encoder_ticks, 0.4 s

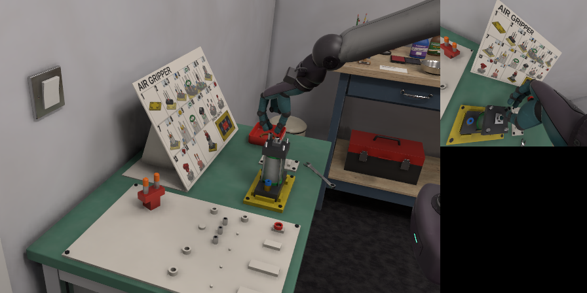R joints 22 6 18 112 -27 30 38, 510 -60 167, -1 0 -100, 92 -40 -1, 13, tips 15 33 124, 24 61 125, 7 61 125, -10 40 66, -21 39 59. Torso joints 634. Base. Camera 344 881 588, 27 -85 -46, -94 -33 6
2300,2116,2255,3328,1743,2386,2484,13,15,33,124,24,61,125,7,61,125,-10,40,66,-21,39,59,634,0,0,2048

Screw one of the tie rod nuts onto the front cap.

2711,2168,2584,3306,2188,2371,1685,13,15,33,124,24,61,125,6,61,125,-10,40,65,-21,39,59,634,0,0,2048
